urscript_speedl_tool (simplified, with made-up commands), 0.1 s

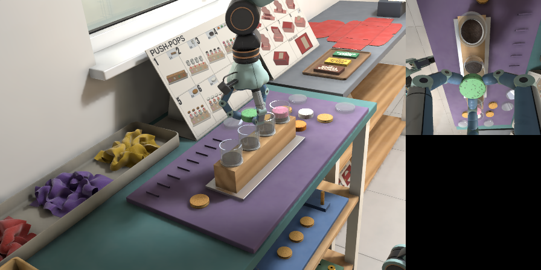R 64 492 952, 1 100 1, -35 0 94, 39, tips 0 -29 134, 24 12 133, -24 12 133. Base. Camera 651, -5 48 87, 99 10 0

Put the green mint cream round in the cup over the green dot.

speedl(in_tool([0.010, -0.007, 0.003, 0.00, 0.00, 0.00]), a=5)
rq_move(212)
set_thumb([0.000, 0.000, 0.000])
set_index([0.000, 0.000, 0.000])
set_middle([0.000, 0.000, 0.000])
set_base([0.000, 0.000, 0.00])
